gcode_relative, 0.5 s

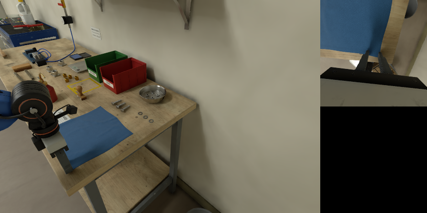R 431 -312 14, 0 -1 -100, -73 -68 0, 35. Camera 54 -641 544, 81 0 -59, 0 -100 0

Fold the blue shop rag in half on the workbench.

G91 G1 X4.1 Y3.5 Z-3.2 A0.0 B0.0 C0.0 S25.0
